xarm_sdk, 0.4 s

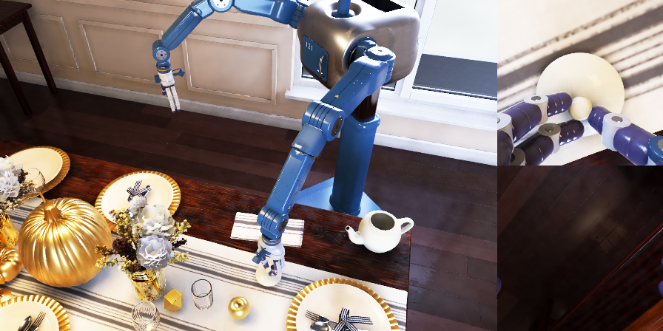R 625 -422 181, 0 1 -100, -1 100 1, 126, tips 0 -75 146, 12 74 147, -12 74 147. L 610 453 43, 3 2 -100, 34 -94 0, 7, tips 0 15 145, 12 -14 146, -12 -4 143. Camera 1003 1125 1220, -32 -66 -68, -89 46 -2
right.set_servo_cartesian([625.5, -422.2, 181.0, 179.6, 0.1, -179.4])
right.set_gripper_position(850)
right.move_thumb(0.0, -74.9, 145.6)
right.move_index(11.5, 73.6, 146.7)
right.move_middle(-11.5, 73.6, 146.7)
left.set_servo_cartesian([610.3, 453.2, 42.9, -179.8, -2.2, 19.9])
left.set_gripper_position(44)
left.move_thumb(0.0, 14.5, 145.2)
left.move_index(11.5, -14.4, 146.1)
left.move_middle(-11.5, -3.8, 143.3)

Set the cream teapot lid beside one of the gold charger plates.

right.set_servo_cartesian([626.2, -421.8, 180.8, 179.6, 0.1, -179.4])
left.set_servo_cartesian([606.0, 451.2, 37.8, -179.9, -1.6, 19.9])
left.set_gripper_position(156)
left.move_thumb(0.0, 24.7, 145.5)
left.move_index(11.5, -24.9, 146.5)
left.move_middle(-11.5, -17.9, 145.2)
